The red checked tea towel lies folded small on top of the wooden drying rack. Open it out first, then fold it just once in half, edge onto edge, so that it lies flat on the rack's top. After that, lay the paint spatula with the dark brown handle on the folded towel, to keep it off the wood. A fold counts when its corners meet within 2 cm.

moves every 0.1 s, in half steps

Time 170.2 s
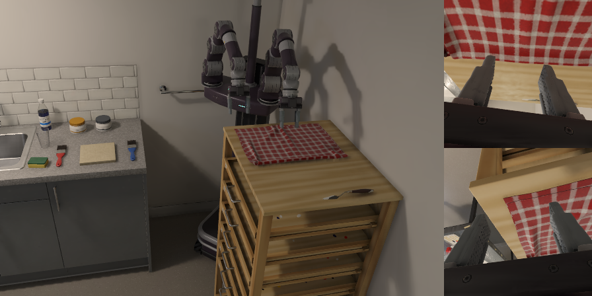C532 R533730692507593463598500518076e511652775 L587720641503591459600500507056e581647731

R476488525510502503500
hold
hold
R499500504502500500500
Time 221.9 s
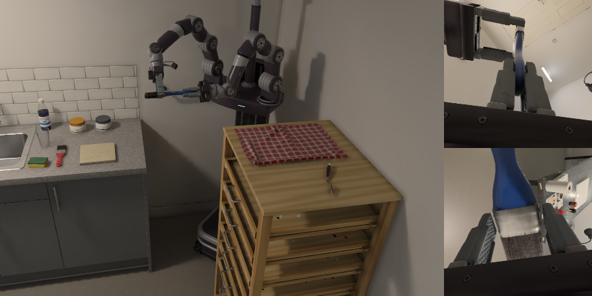C532 R439715699519572433519430431053e472651786 L465714706404501473519572433014e551656745

hold
R503498503500500500493
hold
R502498501500500500493
R502498501
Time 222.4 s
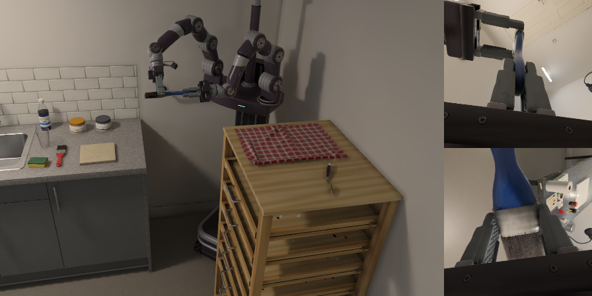C532 R439715699519572433518430431050e472651786 L465714706404501473519572433014e551655745

R502498501500500500493
hold
hold
L502498501500500500538
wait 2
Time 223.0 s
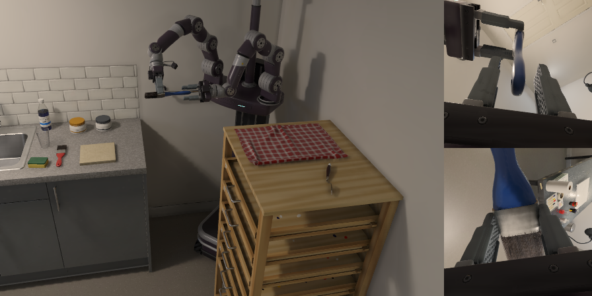C532 R439715699519572433518430430050e472651786 L465714706404501473519572433052e551655745

hold
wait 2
R487498497
R469498494 L505498503
R454502492501502502500 L507498504
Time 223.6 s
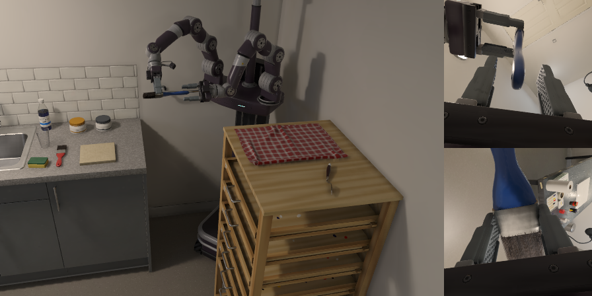C532 R436715698519572433518431430050e469652785 L465714707404501473519572433052e551655745

R448506493502504501500 L511498503
R448512500504508501500 L516498504
R453518509507510502500 L518498503
R462526521511516501500 L520498497498496499500
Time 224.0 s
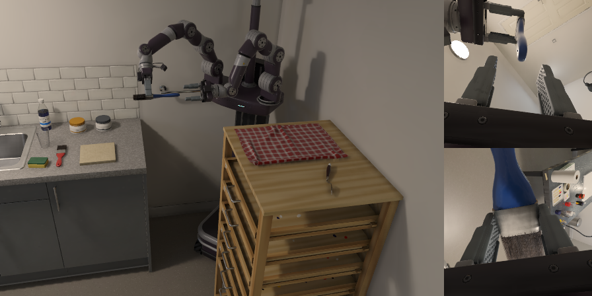C532 R424718697516575435516433427050e463657782 L467714707404501473519572433052e553655745

R471536529515520502500 L523498485497492497500
R478540533517520502500 L528496467496484495500
R480540534519520501500 L536496449495476491500
R480540534519520501500 L539496438496472486500
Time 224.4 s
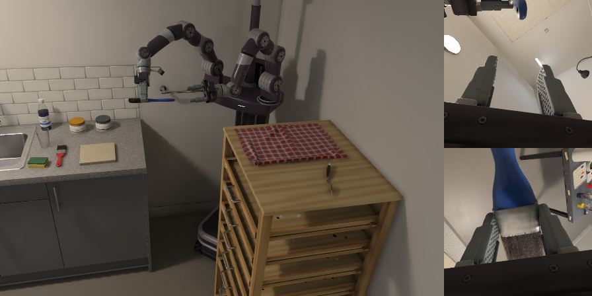C532 R419725703508581442506441419050e462658782 L472713702406503465528570434052e556653746

R478540535518520503500 L543494430496470485500
R478540535518520503500 L546494427494468485500
R481538536517520502500 L549496430494468485500
R481540536517520502500 L557496426495468483500
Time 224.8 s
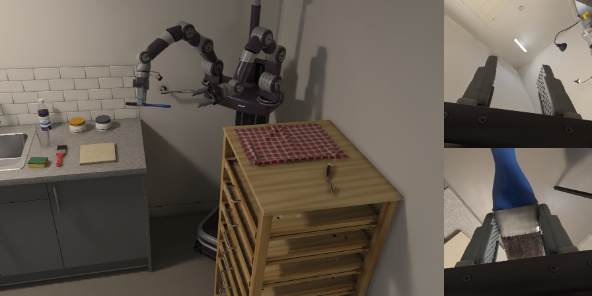C532 R413736711498589454493454412050e461658782 L482713685419512443551562440052e559651747

R479540537519520501500 L563496420497470482500
R480540534519520501500 L568500421497474482500
R480540534517520502500 L573502424499476482500
R481540536517520502500 L577502427501476481500
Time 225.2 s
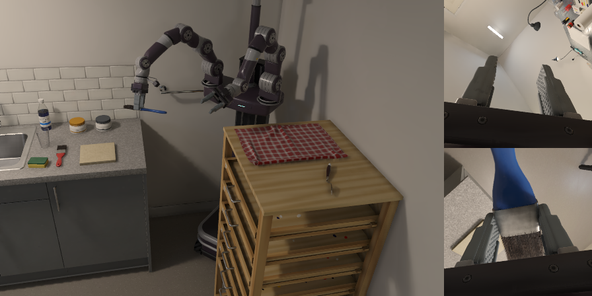C532 R408744717492594466481465408050e459661780 L494713670432520430568554449052e563649746

R481538538517522502500 L580500430501476481500
R481538538517522502500 L584500436502476483500
R481538536517520502500 L585500439503476482500
R481538536519520501500 L589500440505476482500
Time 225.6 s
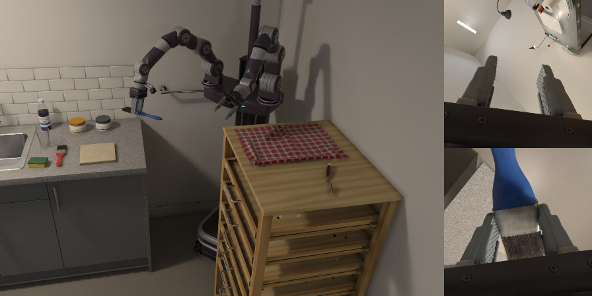C532 R403754726486597481465477409050e456665778 L514714654449530419583543464052e567648744

R481540536519520501500 L590502444505478482500
R480542539517520502500 L594502449506478484500
R482544540515520502500 L595502453506478484500
R483546542513522501500 L599500458506480484500
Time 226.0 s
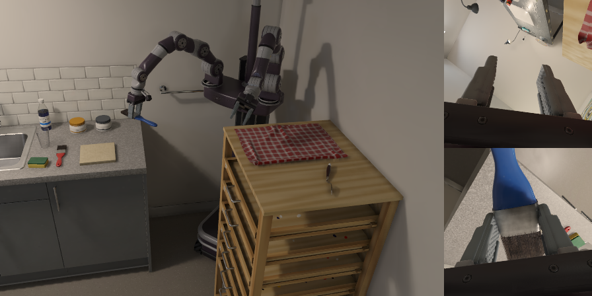C532 R398764734484599496452489413050e452671775 L533715642466540415592533479052e571647742

R481548545512524499500 L600500462508480483500
R482550547510524499500 L600502462512480482500
R484554546508524500500 L598506463516482481500
R485556545506524498500 L594510466522486482500
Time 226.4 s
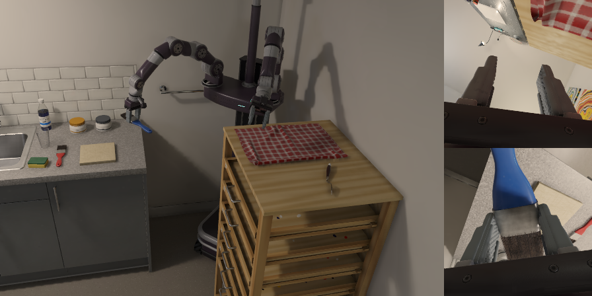C532 R394775743485599507437496423050e446678775 L553716634483550415597522494052e574647739

R485556545501522498500 L595514468526488480500
R485554545499522498500 L596514472528492480500
R488556549497522497500 L599512475531492483500
R490554546495522497500 L600512479531494485500
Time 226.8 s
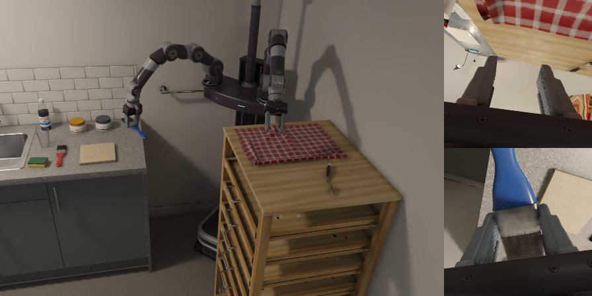C532 R390788753489599510424498435050e440685777 L572719628496568427599510503052e578648732

R490554546493522498500 L604514480529494486497
R489554544493522498500 L602516478522500488500
R489556544495522497500 L598518477512506492494
R490556546495522497500 L595520474503510497500
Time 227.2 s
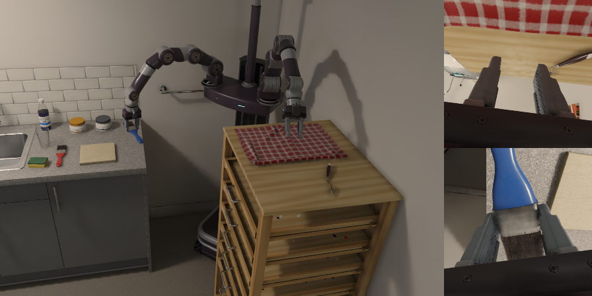C532 R388799761493599507415498447050e434693782 L590722624501579439600502504043e585653723

R489556544493522498500 L592520471496514499494
R489556544493520498500 L591520469493516498500
R487554545493520498500 L591520469491518498495
R489552544493520498500 L589522469492518500500
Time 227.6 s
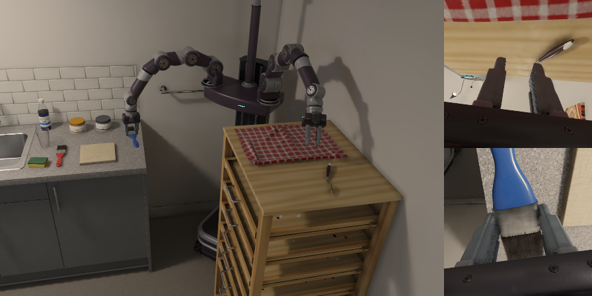C532 R385813772497600503407498463050e429703788 L612727616493578437600501491032e596661715

R490548540495520497500 L583520471492516500496
R491544536495518497500 L572516476492514500500
R492538531496514499500 L557514482494510500500
R495520520498508501500 L532506489496506499500
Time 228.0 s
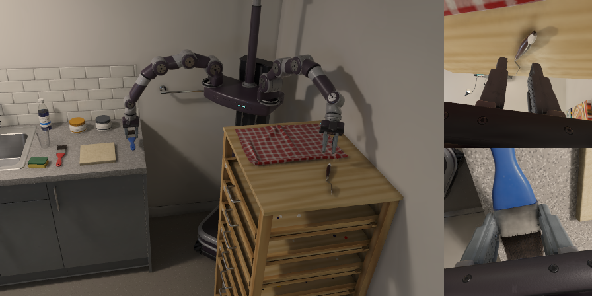C532 R383823779499600500403499476050e425713793 L627732611486575435598501480028e607672709

hold
R499498502 L501498502
hold
hold
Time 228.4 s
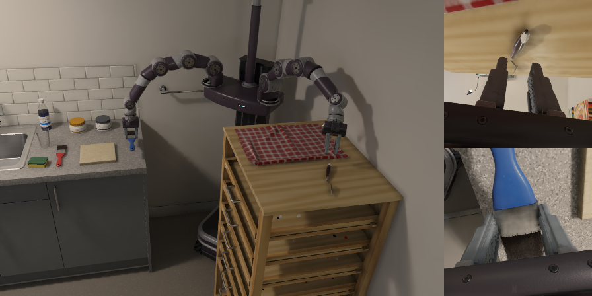C532 R382824780499600500403499477050e425713794 L628732610486574435598500479028e608673709

hold
hold
R498498501 L499498504
hold
R501498502
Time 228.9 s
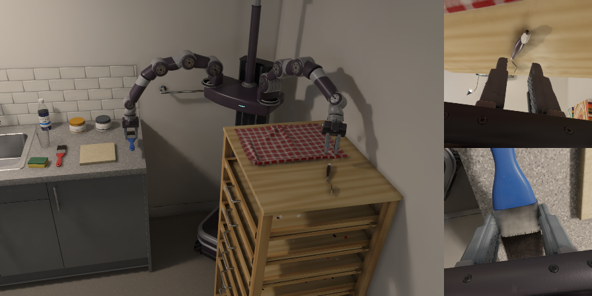C532 R382824780499600500403499477050e425714794 L628732610486574435598500479028e607673709

hold
hold
R501516502
R503534503
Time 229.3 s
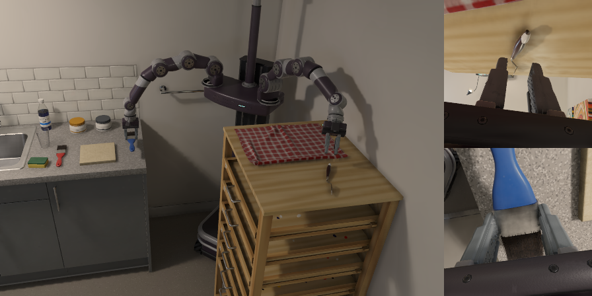C532 R382825780499600500403499477050e425715794 L628732610486574435598500479028e607673709

R505546503498500499500
R503548503
R501544504
R501536504
